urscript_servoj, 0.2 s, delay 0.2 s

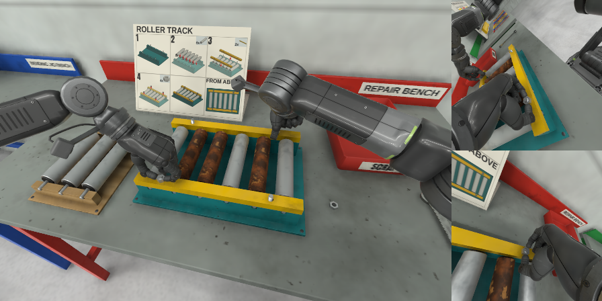R joints 95 12 -80 77 47 -92 79, 633 -22 70, 0 1 -100, 95 -30 0, 8, tips 18 29 106, 18 61 108, 7 43 74, -10 40 66, -22 39 60. L joints 108 68 -97 110 123 -67 -56, 422 235 69, 0 0 -100, 2 100 0, 8, tips 17 -30 107, 18 -62 108, 7 -44 74, -10 -40 66, -21 -39 59. Torso joints 182. Base. Camera 162 20 458, 69 16 -71, 20 -98 -3
servoj([1.6610, 0.2024, -1.3916, 1.3458, 0.8253, -1.6002, 1.3815]) # right
rq_move(234) # right
set_thumb([0.018, 0.029, 0.106]) # right
set_index([0.018, 0.061, 0.108]) # right
set_middle([0.007, 0.043, 0.074]) # right
set_ring([-0.010, 0.040, 0.066]) # right
set_little([-0.022, 0.039, 0.060]) # right
servoj([1.8831, 1.1943, -1.6862, 1.9114, 2.1474, -1.1767, -0.9793]) # left
rq_move(235) # left
set_thumb([0.017, -0.030, 0.107]) # left
set_index([0.018, -0.062, 0.108]) # left
set_middle([0.007, -0.044, 0.074]) # left
set_ring([-0.010, -0.040, 0.066]) # left
set_little([-0.021, -0.039, 0.059]) # left
set_torso([0.182])
set_base([0.000, 0.000, 0.0000])

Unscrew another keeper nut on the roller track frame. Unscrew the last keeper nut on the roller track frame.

rq_move(255) # right
set_thumb([0.018, 0.034, 0.105]) # right
set_index([0.019, 0.055, 0.105]) # right
set_middle([0.007, 0.043, 0.071]) # right
set_ring([-0.010, 0.040, 0.063]) # right
set_little([-0.021, 0.039, 0.058]) # right
rq_move(251) # left
set_thumb([0.017, -0.034, 0.105]) # left
set_index([0.019, -0.055, 0.106]) # left
set_middle([0.007, -0.044, 0.072]) # left
set_ring([-0.010, -0.040, 0.064]) # left
set_base([0.000, 0.000, -0.0003])
